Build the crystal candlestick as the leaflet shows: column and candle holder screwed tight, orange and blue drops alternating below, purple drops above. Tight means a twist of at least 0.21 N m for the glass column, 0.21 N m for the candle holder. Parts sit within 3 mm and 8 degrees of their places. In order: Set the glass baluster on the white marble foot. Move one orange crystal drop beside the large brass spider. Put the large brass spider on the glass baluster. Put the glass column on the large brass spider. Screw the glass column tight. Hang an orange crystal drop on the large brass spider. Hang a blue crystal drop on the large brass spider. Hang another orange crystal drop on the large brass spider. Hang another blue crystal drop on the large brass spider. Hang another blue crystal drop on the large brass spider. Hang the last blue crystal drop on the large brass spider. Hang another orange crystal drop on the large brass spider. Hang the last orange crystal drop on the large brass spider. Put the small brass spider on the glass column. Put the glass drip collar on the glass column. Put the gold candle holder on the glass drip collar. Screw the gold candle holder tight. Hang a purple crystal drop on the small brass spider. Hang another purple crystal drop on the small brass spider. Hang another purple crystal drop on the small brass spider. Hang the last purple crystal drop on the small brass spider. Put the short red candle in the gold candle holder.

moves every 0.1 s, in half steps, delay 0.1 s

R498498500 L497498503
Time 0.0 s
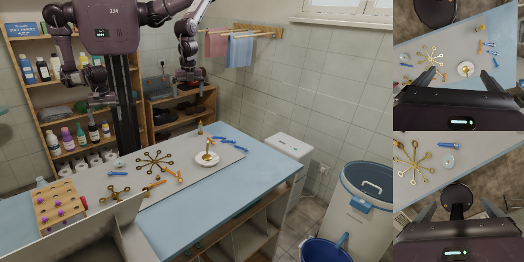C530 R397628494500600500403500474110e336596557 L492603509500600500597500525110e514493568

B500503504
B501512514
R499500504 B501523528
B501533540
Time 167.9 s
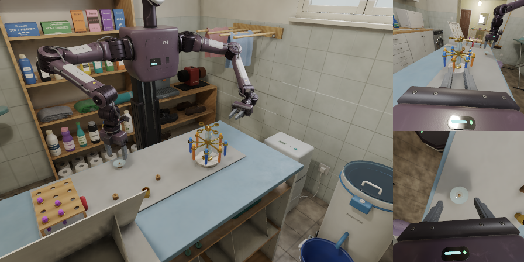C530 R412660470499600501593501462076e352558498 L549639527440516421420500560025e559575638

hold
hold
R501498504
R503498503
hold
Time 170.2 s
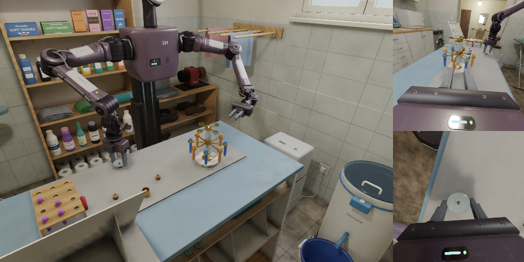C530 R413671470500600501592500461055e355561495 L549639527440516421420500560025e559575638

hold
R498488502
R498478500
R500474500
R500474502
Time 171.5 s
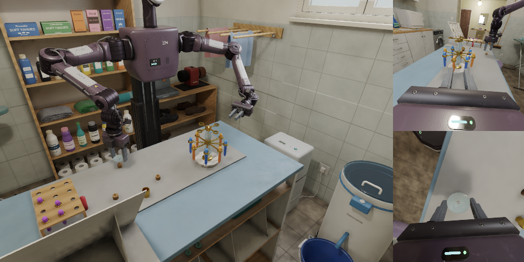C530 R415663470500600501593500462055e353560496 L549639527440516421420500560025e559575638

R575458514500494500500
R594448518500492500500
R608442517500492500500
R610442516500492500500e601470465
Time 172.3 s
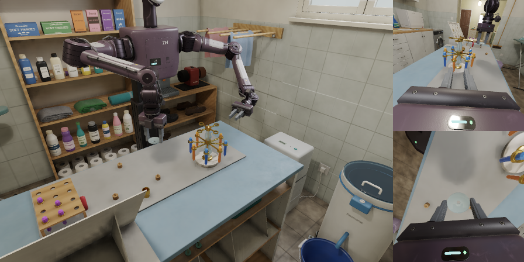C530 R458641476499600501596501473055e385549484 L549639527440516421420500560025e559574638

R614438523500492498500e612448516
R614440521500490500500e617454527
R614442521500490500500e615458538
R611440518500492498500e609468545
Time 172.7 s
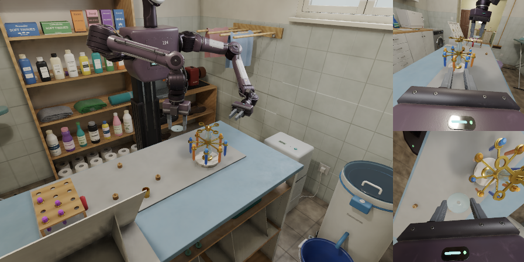C530 R483628480499600500598501479055e410537487 L549639527440516421420500560025e559574638

R606442515500492498500e607472556
R598456517500492498500e602480563
R588474517500492498500e596496562
R560502513500494498500e571518541
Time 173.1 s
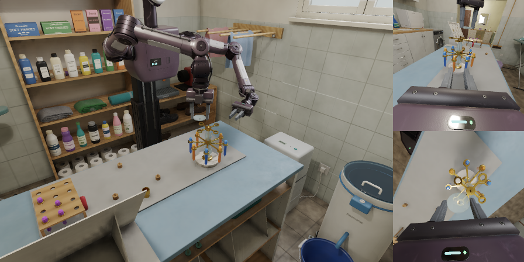C530 R507617483499600500599501485055e433530498 L549639527440516421420500560025e559574638

R532524505
R510528500500498498500
R500520498
R496512499
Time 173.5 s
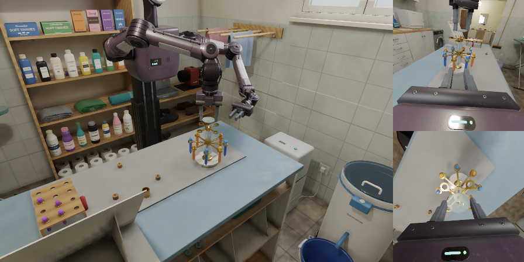C530 R515622484500600500599500488055e443533503 L549639527440516421420500560025e559574638

R496508501
hold
hold
R496500501
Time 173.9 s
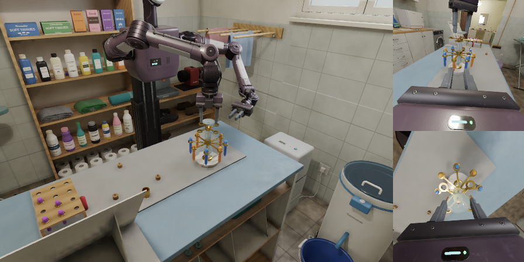C530 R515623484500600500599500488055e443534503 L549639527440516421420500560025e559574638

hold
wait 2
R494498501
R492498500
hold
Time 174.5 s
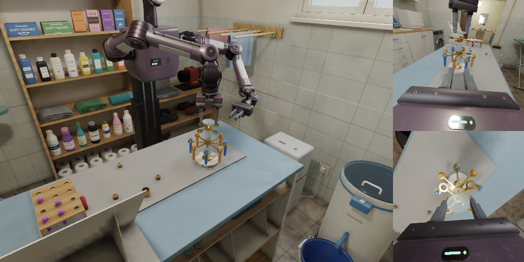C530 R515623484500600500599500488055e443535503 L549639527440516421420500560025e559574638

hold
hold
R497504503
R499510504
R499514504
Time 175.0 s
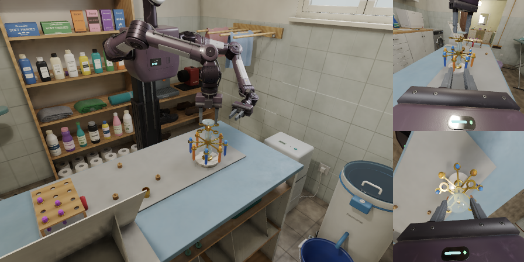C530 R515624484500600500599500488055e443535503 L549639527440516421420500560025e559574638

R497514503
R496514501
R496514501500500500500
R497510503
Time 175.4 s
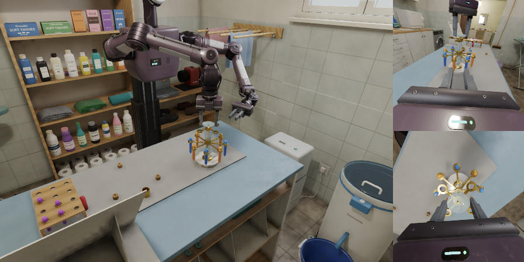C530 R515627484500600500599500488055e443536502 L549639527440516421420500560025e559574638

R498506502
hold
R497500503
hold
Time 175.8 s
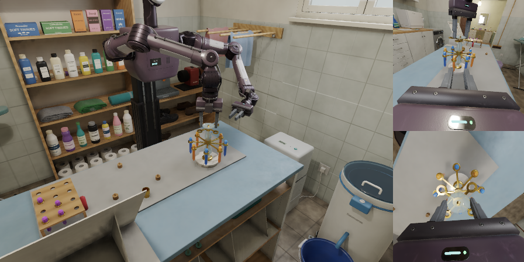C530 R515629484500600500599500488055e444538503 L549639527440516421420500560025e559574638

hold
R497500503500500500515
hold
hold
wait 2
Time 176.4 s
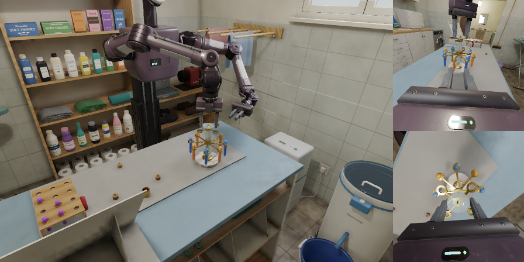C530 R515629484500600500599500488056e444537503 L549639527440516421420500560025e559574638

hold
hold
hold
hold
hold
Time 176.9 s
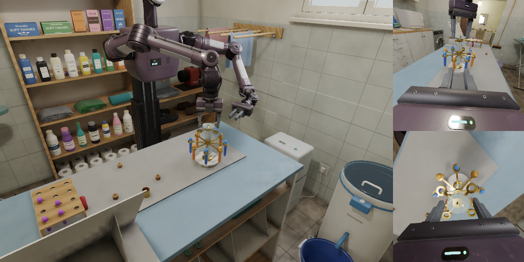C530 R515629485500600500599500488070e444538503 L549639527440516421420500560025e559574638

R496486501
R493472495500500500482
R477458481500498500500
R459456462500494500500
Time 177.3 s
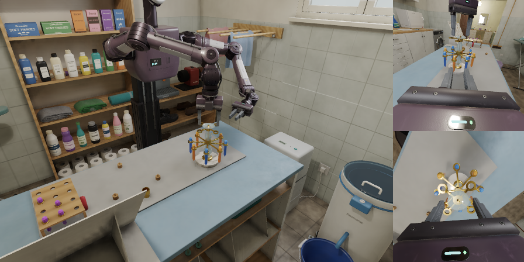C530 R515625484500600500599500488070e443536503 L549639527440516421420500560025e559574638

R440486442500492500500
R426524428500492500500
R423544423502492500500
R423550423500492500500
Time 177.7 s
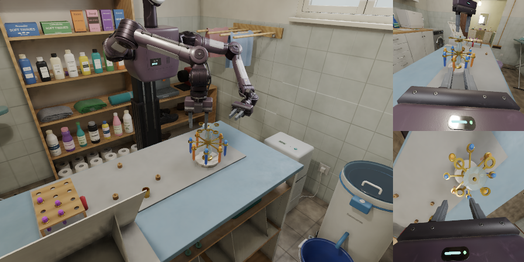C530 R501625470500600500600500494052e434533497 L549639527440516421420500560025e559574638

R422550427500492500500
R420548428500492500500e458544467
R416546427500492500500e456548469
R411548426500492500500e459548474
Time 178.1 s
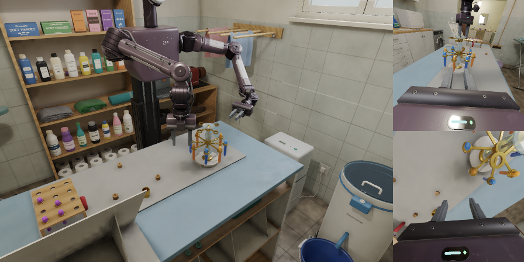C530 R484636454500600501600500500052e423540489 L549639527440516421420500560025e559574638

R417548422498490500500e471546482
R421546422498492500500e483546487
R423546423500492500500e489552488
R424550429500492500500e500556492
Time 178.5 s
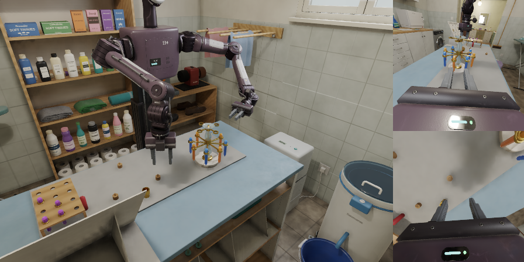C530 R466647436499600500600501507052e414549485 L549639527440516421420500560025e559574638

R433552441498492500500e510558500
R449550456498494500500e522558505
R470542476500496500500
R486528493
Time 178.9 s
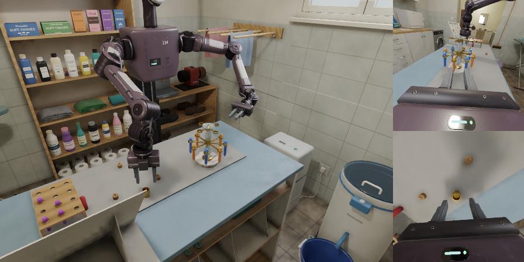C530 R452659424499600501599501512052e414561484 L549639527440516421420500560025e559574638

R494514499
R497506503
hold
hold
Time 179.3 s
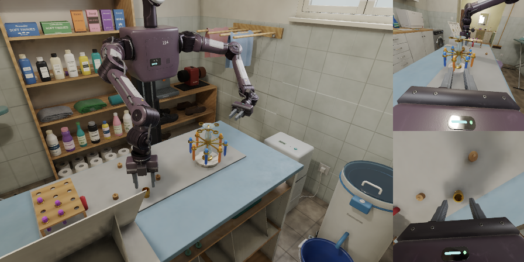C530 R452662423499600500599501513052e416565485 L549639527440516421420500560025e559574638

hold
hold
R497498507
hold
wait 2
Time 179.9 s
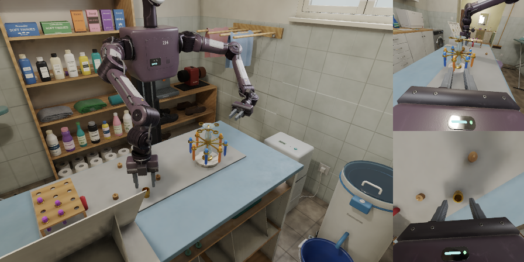C530 R452662423499600500599501513052e416565485 L549639527440516421420500560025e559574638

R495506507
R495518507
R495530507500500498500
R497536507
R495530507
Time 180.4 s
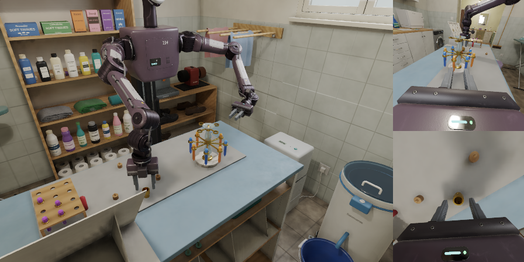C530 R452666424500600500599500513052e416567485 L549639527440516421420500560025e559574638

R497520507
R497510505
R497504505
hold
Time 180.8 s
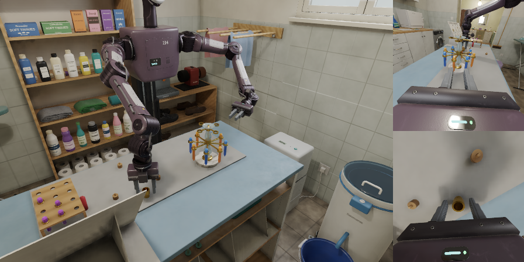C530 R452671424500600500599500513052e418571486 L549639527440516421420500560025e559574638

hold
R497500505500500500467
hold
R495498505
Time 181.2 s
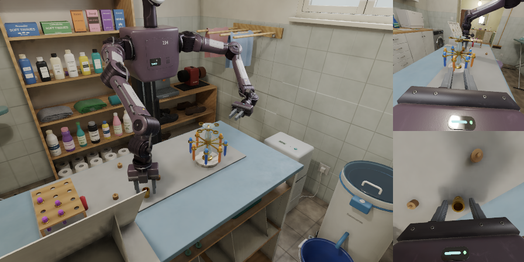C530 R452672424500600500599500513052e418571486 L549639527440516421420500560025e559574638

hold
hold
hold
hold
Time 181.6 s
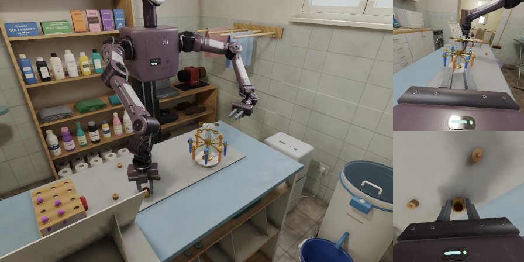C530 R452672424500600500599500513029e418571486 L549639527440516421420500560025e559574638

hold
R497496505
R497486505
R497476505
R497472505
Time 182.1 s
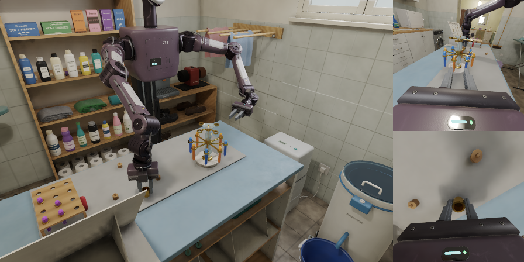C530 R452670424500600500599500513029e417570486 L549639527440516421420500560025e559574638

R497472507
R497478507
R497486505
hold
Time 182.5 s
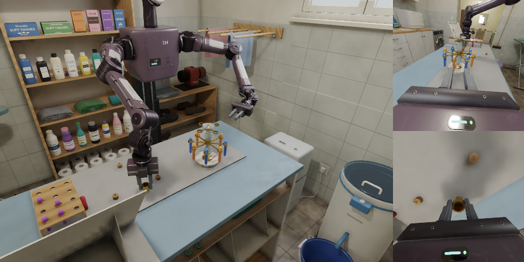C530 R452665425500600500599500513029e415566485 L549639527440516421420500560025e559574638

hold
hold
R504490509500492500500
R512482518500480500500
R528470535500464500500
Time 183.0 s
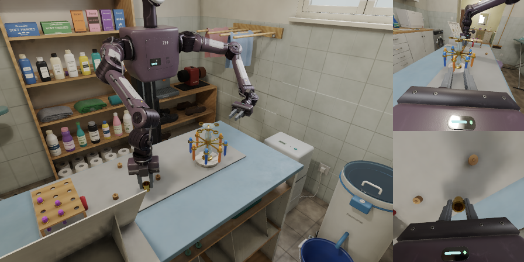C530 R453664425500600500598500518029e414565484 L549639527440516421420500560025e559574638

R544458550500450500500
R557442561500436500500e506462501
R563432568500426500500
R565430569500422500500
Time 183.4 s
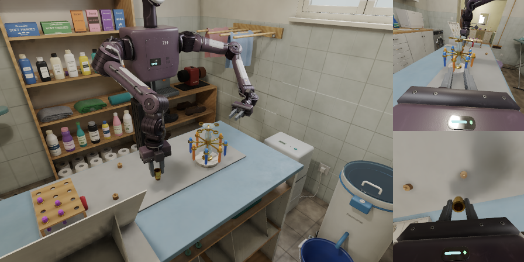C530 R464654436500600500582500557029e412557484 L549639527440516421420500560025e559574638

R564430567502420500500
R567434569502420500500
R567438569500420500500
R567436571500420500500
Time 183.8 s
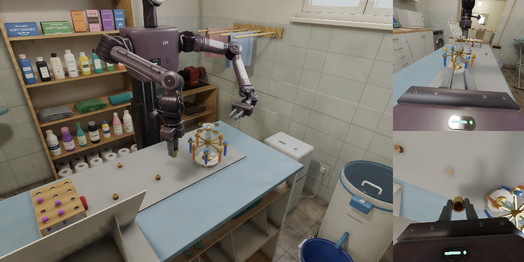C530 R480639451500600500533500594029e417545486 L549639527440516421420500560025e559574638

R567432571502422500500
R565432571502422500500
R561432572500420500500
R566432573500420500500
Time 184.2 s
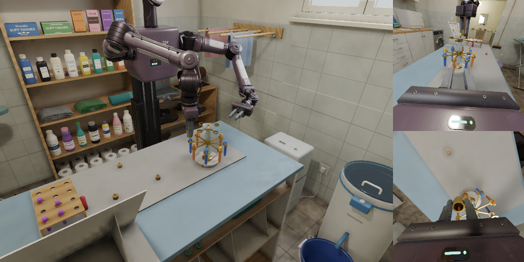C530 R496624466500600500473500596029e427535493 L549639527440516421420500560025e559574638

R570436574500422500500
R562460564500428500500
R546488549502438500500
R527510531502456498500
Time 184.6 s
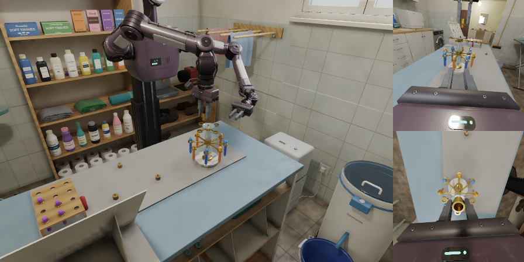C530 R511614481499600499424500565029e438526504 L549639527440516421420500560025e559574638

R514524515500472498500
R504526507500486500500
R499520504
R498512502
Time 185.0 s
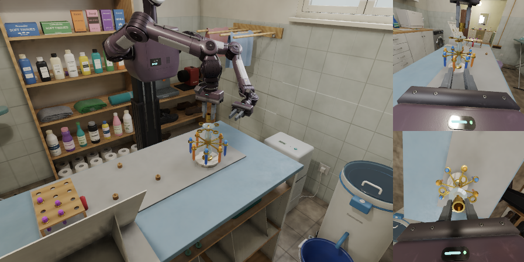C530 R515618484499600500413500550029e443528507 L549639527440516421420500560025e559574638

R497506503
R496502501
hold
hold
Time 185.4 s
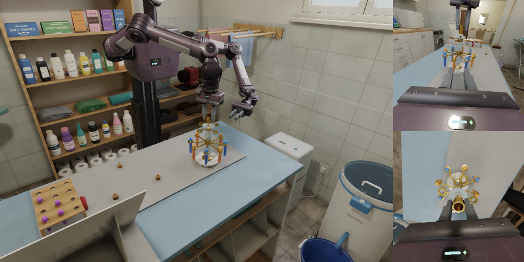C530 R515620484500600500414500550029e443529507 L549639527440516421420500560025e559574638

hold
hold
hold
R496498499
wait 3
R494506499
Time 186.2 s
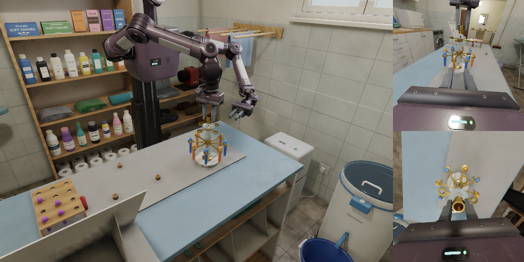C530 R515620484500600500414500550029e443529506 L549639527440516421420500560025e559574638

R494512499
R496514499
R498514498
R498512500
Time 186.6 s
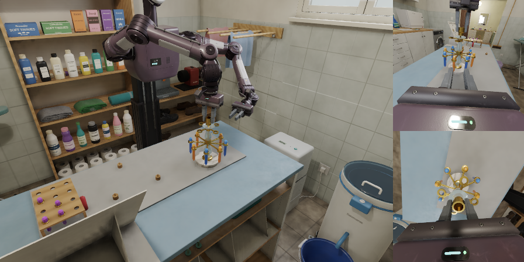C530 R515622483500600500414500550029e444530506 L549639527440516421420500560025e559574638

R497506503
R497502503
hold
hold
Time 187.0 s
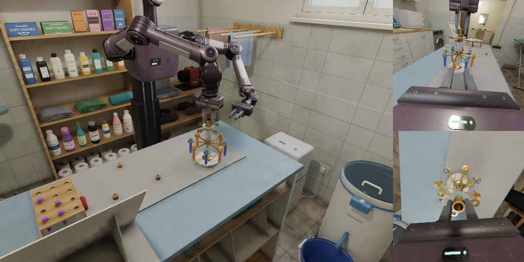C530 R515624483500600500414500550029e444531506 L549639527440516421420500560025e559574638

R496502501500546498500
R496502501500594498500
R496502501500610500500
R498502502500612500500
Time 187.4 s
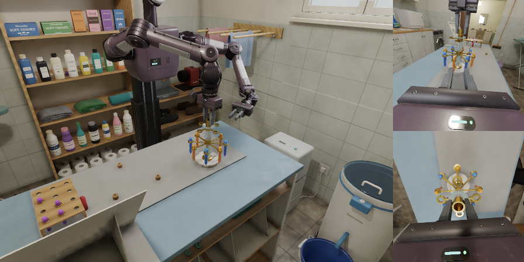C530 R515624484500600500444500583029e443533504 L549639527440516421420500560025e559574638

R498502502500612500500
R498504502500612498500e508512500
R498504500498612498500e507502505
R498504500498612500500e507508505
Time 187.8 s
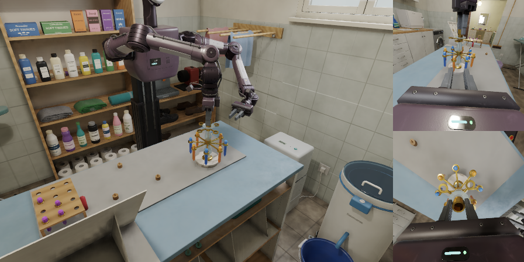C530 R515624484499600500526500597029e443537502 L549639527440516421420500560025e559574638

R498504500500612500500e507510503
R498504498500612500500e507506505
R498504498498612500500e510506506
R498504498498614500500e510506506
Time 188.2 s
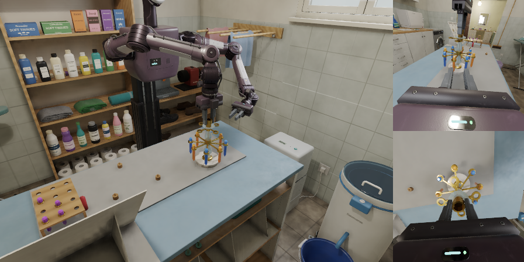C530 R515624484499600501590500544029e444538502 L549639527440516421420500560025e559574638

R496504499498614500500e510506506
R496502499498612500500e510504506
R495502497500612500500e509506504
R493502497500612500500e512504506
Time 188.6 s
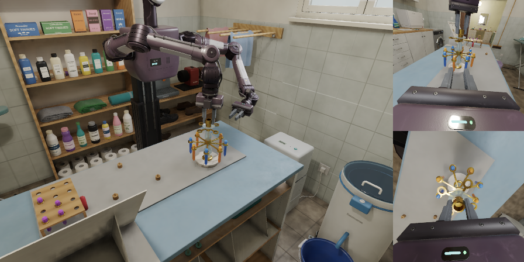C530 R515624484500600501592501461029e444538502 L549639527440516421420500560025e559574638

R493504497498612502500e510508506
R493504497500612502500e510508506
R494504499500612502500e508506506
R494504499500612502500e510508506
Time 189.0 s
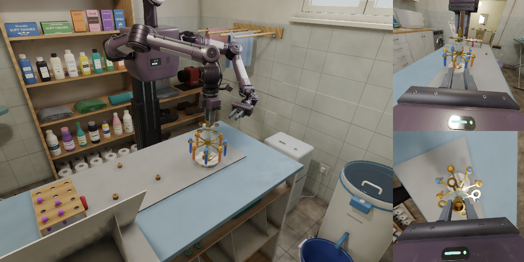C530 R515624484500600501531501405029e444538502 L549639527440516421420500560025e559574638

R494502499500614502500e507508505
R492502500500614500500e509508502
R492502500500612500500e507506503
R494504499500604500500e509512502
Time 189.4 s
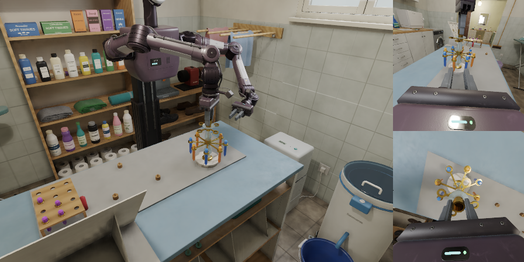C530 R515624484501600500448501414029e444538502 L549639527440516421420500560025e559574638

R494504501500564500500
R494502501500522500500
hold
hold
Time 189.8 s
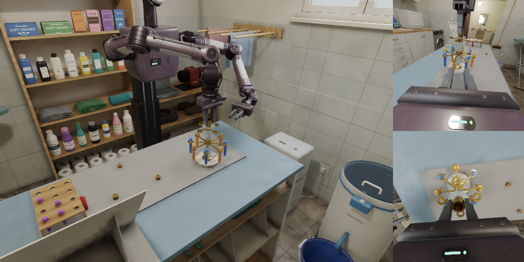C530 R515624483501600500419501441029e443539502 L549639527440516421420500560025e559574638

R494504501500500500515
R494504501500500502510
hold
hold
hold
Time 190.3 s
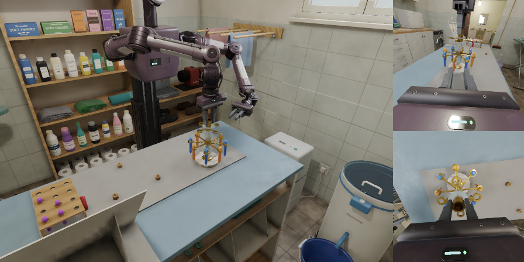C530 R515624483500600500419500441029e444539502 L549639527440516421420500560025e559574638

hold
R494498501500492498500
R494496501500452498500
R494496501500408500500
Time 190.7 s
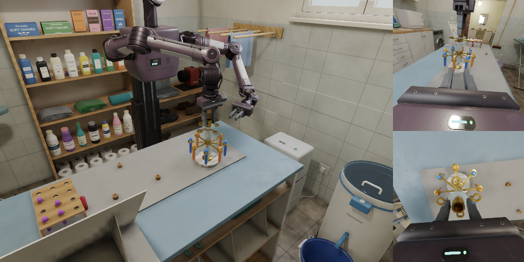C530 R515625483500600500421500439039e443539502 L549639527440516421420500560025e559574638

R497498503500390500500e513478520
R497500503500386500500
R494500501500386500500
R494500501500386500500e508500508
